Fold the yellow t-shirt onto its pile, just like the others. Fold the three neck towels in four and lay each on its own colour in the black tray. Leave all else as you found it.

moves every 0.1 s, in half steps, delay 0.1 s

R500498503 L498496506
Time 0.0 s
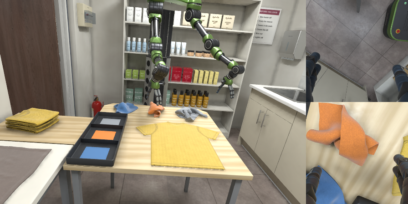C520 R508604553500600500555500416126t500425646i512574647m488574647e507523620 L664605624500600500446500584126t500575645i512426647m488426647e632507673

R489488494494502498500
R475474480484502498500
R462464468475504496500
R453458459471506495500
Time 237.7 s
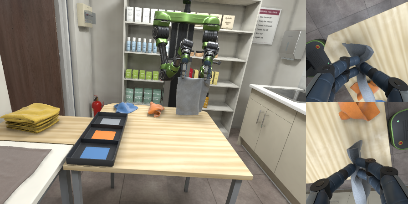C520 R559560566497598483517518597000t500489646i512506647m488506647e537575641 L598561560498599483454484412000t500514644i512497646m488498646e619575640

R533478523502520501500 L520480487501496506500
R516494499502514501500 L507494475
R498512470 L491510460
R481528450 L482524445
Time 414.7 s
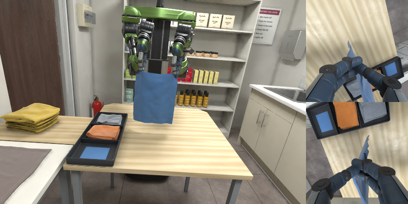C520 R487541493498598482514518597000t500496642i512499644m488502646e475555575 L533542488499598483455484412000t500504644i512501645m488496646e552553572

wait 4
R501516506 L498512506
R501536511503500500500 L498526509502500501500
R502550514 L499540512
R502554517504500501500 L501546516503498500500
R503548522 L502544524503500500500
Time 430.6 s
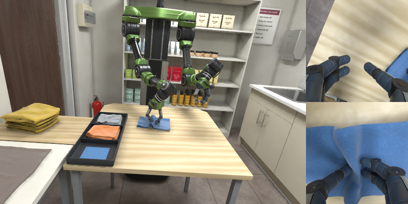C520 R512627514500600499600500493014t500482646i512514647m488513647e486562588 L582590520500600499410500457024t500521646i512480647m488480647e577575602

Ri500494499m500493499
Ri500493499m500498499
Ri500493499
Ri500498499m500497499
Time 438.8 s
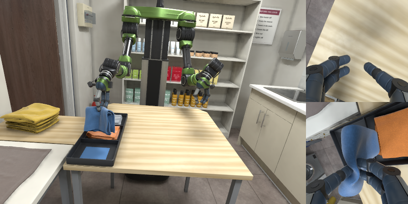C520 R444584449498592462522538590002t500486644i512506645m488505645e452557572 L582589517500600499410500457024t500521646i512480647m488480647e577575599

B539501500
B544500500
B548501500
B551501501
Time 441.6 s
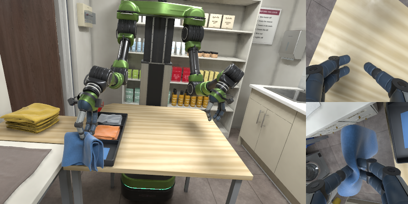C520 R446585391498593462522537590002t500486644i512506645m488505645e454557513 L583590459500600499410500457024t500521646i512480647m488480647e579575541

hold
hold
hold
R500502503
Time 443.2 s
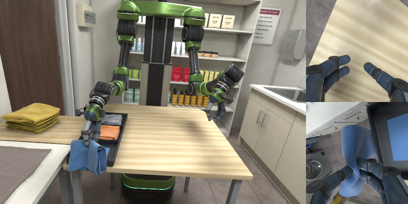C520 R445602405497588453520546586002t500486644i512506645m488505645e454571531 L583590459500600499410500457024t500521646i512480647m488480647e579575541

R498518549493500502500
R499518547492500501500
R500518546
R499518547494498501500
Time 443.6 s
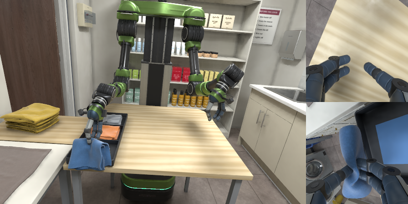C520 R444605413496587450520550585002t500486644i512506645m488505645e455576540 L583590459500600499410500457024t500521646i512480647m488480647e579575541

R499518547494498501500
R497518546494500501500
R499512534494500501500
hold
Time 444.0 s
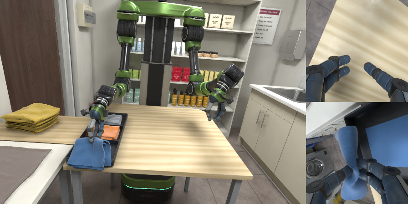C520 R444608420496585448519552583002t500486644i512506645m488505645e455579549 L583590459500600499410500457024t500521646i512480647m488480647e579575541

R500502510
hold
hold
hold
R501506516
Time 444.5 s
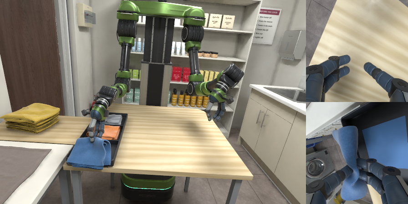C520 R444609421496585447519553583002t500486644i512506645m488504645e455580552 L583590459500600499410500457024t500521646i512480647m488480647e579575541

R501514531497500500500
R500520543
R498522549494500501500
R495522552
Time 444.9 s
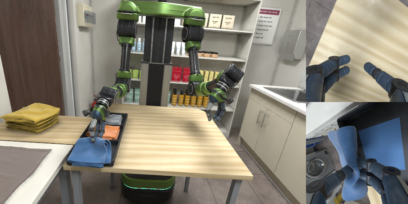C520 R444610425496584446519553582002t500486644i512506645m488504645e455582555 L583590459500600499410500457024t500521646i512480647m488480647e579575541

R497522553496500499500
R497520550496500499500
R499516547
R499514544494500501500
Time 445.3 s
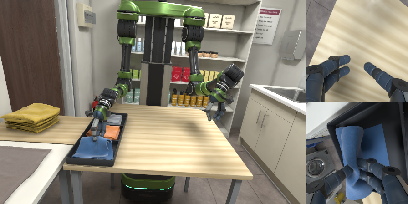C520 R444614432496583444519555581002t500486644i512506645m488504645e456583564 L583590459500600499410500457024t500521646i512480647m488480647e579575541

R501514541
R500510530
hold
hold
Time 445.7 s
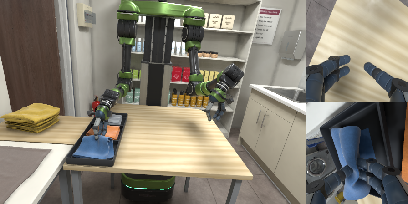C520 R444616438496582443519557580002t500485644i512506645m488504645e456584571 L583590459500600499410500457024t500521646i512480647m488480647e579575541

R500500503
hold
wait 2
R500504497
R498508493
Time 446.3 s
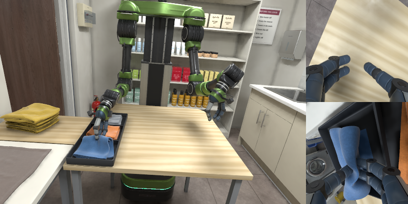C520 R444617439496582443519557580002t500485644i512506645m488504645e456584571 L583590459500600499410500457024t500521646i512480647m488480647e579575541

R496508492
hold
hold
hold
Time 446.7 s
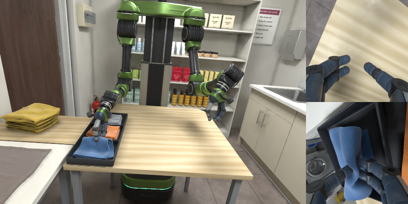C520 R443618438496582443519557580002t500485644i512506645m488504645e456584570 L583590459500600499410500457024t500521646i512480647m488480647e579575541

hold
R500494503t500519491i500487494m500488494
R500488503t500506497i500501499m500502499
R500484503t500491500i500516501m500518501
R502482504503500500500t500486501i500521501m500522501
R502484507514500498500t500484502i500521501m500521501
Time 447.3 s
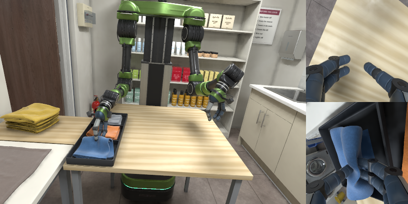C520 R443617438496582443519557580009t500484644i512511645m488510645e456584570 L583590459500600499410500457024t500521646i512480647m488480647e579575541

R501484511526502495500t500491502i500511501m500511501
R500484513536502495500t500497500i500503500m500504500
R499486514542504495500m500499500
R499488514545504494500t500501500m500499500
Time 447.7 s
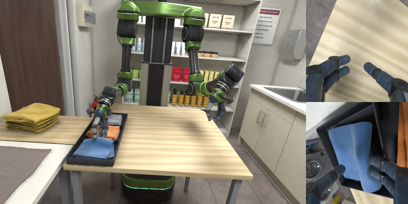C520 R444615439497587452521548585042t500470646i512529647m488529646e456584567 L583590459500600499410500457024t500521646i512480647m488480647e579575541

R499490514542504495500
R499492512531502496500
hold
R500496507508500499500
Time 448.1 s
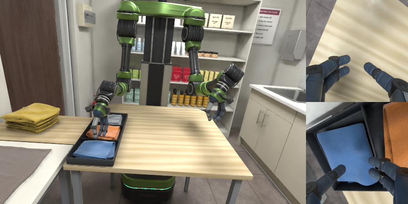C520 R444614441499596472523528593040t500471646i512528646m488528646e455582558 L583590459500600499410500457024t500521646i512480647m488480647e579575541

hold
hold
hold
R500464503t500496500i500504500m500504500 L481486495500490500500t500504500i500497500m500496500
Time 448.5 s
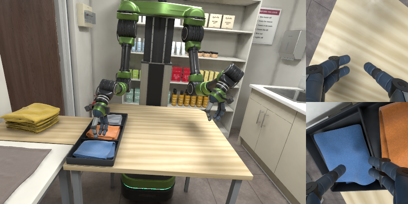C520 R444613442499597475523524594040t500471646i512528646m488528646e455582557 L583590459500600499410500457024t500521646i512480647m488480647e579575541

R500432503t500490500i500510500m500510500 L460474489500482500500t500512500i500488500m500488500
R499416504503502500500 L438462482499472502500t500517500i500483500m500483500
R500422507506502499500 L423456479495466504500
R500428507507504498500 L413454478494460505500
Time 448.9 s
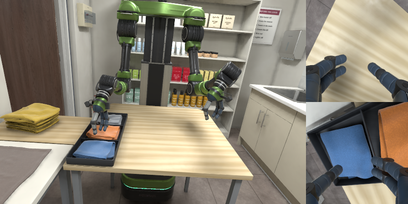C520 R444606442499597475524524594055t500463646i512536646m488535646e455581555 L579587458500600500413500450044t500531646i512470647m488470647e577575540

R501430506507504498500 L409452478491458505500
R501430506508504499500 L406450478490458507500
R502432504508504499500 L406450478490460507500
R502432504508504499500 L405450480490460507500
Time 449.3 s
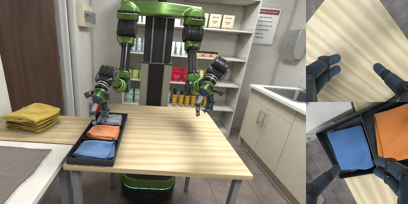C520 R444595443499598479526520594059t500461646i512538646m488538646e454580550 L565580454498600496426496433059t500539646i512462647m488463647e572575539

R502432504508504499500 L403450478491460508500
R501432506508504499500 L405448480491458508500
R501436506508502499500 L412450480492460507500
R501454506506502499500 L437462487494472505500
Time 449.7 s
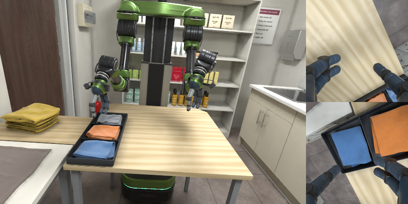C520 R444585443499599483528516595059t500461646i512538646m488538646e454577543 L550572450496599490443490419059t500539646i512462647m488463647e565574536

hold
L486490499497494500500
hold
hold
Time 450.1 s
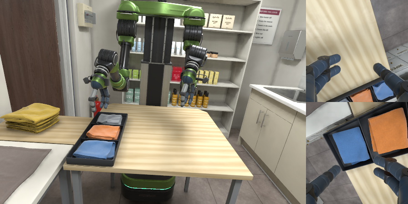C520 R444579444500599486529514595059t500461646i512538646m488538646e454576540 L542568448495599487453487413059t500539646i512462647m488463647e561573535

hold
R504480531501500498500t500496500i500504500m500504500 L492488530t500504500i500496500m500496500
R506458560503500500500t500487500i500512500m500513500 L485476559502502501500t500513500i500488500m500487500
R509440583t500480500i500520500m500520500 L478464584t500520500i500480500m500480500
